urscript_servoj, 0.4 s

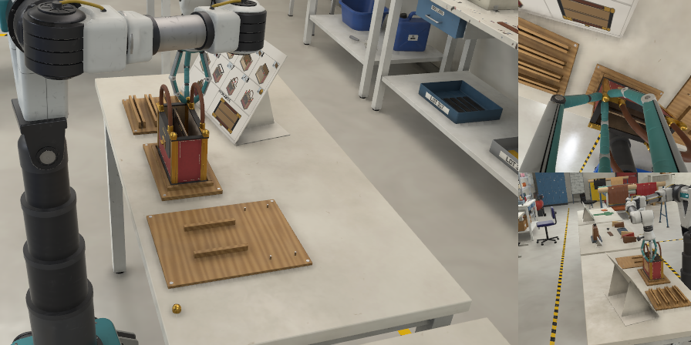R joints 86 -7 -95 72 -90 87 3, 419 219 157, -6 -3 -100, -25 -97 4, 10, tips 0 -11 198, 15 4 199, -7 5 198. Torso joints 481. Base. Camera -138 -1256 909, 41 75 -53, 90 -43 8
servoj([1.5001, -0.1153, -1.6614, 1.2587, -1.5662, 1.5125, 0.0551])
rq_move(240)
set_thumb([0.000, -0.011, 0.198])
set_index([0.015, 0.004, 0.199])
set_middle([-0.007, 0.005, 0.198])
set_torso([0.481])
set_base([0.000, 0.000, 0.0000])

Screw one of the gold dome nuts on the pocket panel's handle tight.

servoj([1.5014, -0.1121, -1.6607, 1.2631, -1.5674, 1.5116, 0.0870])
rq_move(218)
set_thumb([0.000, 0.010, 0.190])
set_index([-0.016, -0.009, 0.187])
set_middle([0.015, -0.008, 0.188])
set_base([0.000, 0.000, -0.0002])
